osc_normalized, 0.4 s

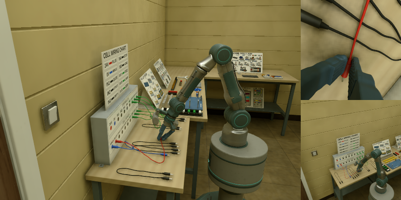R 473 165 12, 39 9 -92, 85 35 39, 9. Base. Camera 124 1365 716, 31 -89 -34, -95 -32 0

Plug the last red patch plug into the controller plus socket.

[-0.008, 0.007, 0.069, 0.000, 0.000, 0.000, 0.89, 0.000, 0.000, 0.000]
